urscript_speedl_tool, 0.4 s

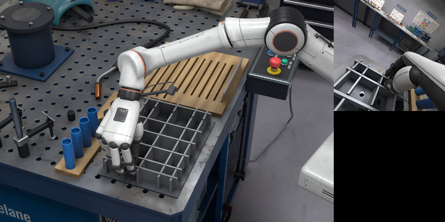R -104 1080 1070, 5 99 -9, -38 -6 -92, 0, tips 22 55 177, 34 76 179, 9 77 178, -14 61 79, -31 59 72. Base. Camera 1129, 0 63 77, 100 0 0

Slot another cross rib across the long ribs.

speedl(in_tool([0.005, 0.002, -0.043, 0.00, 0.00, 0.00]), a=5)
rq_move(246)
set_thumb([-0.003, -0.029, 0.006])
set_index([0.001, 0.020, 0.001])
set_middle([0.004, 0.017, 0.002])
set_ring([0.000, 0.000, 0.000])
set_little([0.000, 0.000, 0.000])
set_base([0.000, 0.000, 0.000])
